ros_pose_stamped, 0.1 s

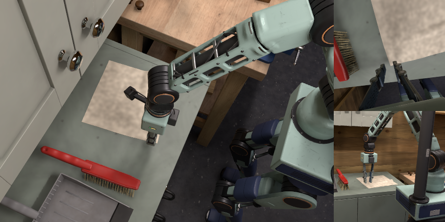R 440 211 59, 0 0 -100, 13 -99 0, 27. Camera 348 583 981, 8 -44 -89, -92 -38 10
pose: {position: {x: 0.4405, y: 0.2112, z: 0.0586}, orientation: {x: -0.998, y: -0.064, z: -0.002, w: 0.002}}
gripper: {position: 0.0274}

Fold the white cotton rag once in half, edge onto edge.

pose: {position: {x: 0.4415, y: 0.2035, z: 0.0396}, orientation: {x: -0.998, y: -0.064, z: -0.001, w: -0.001}}
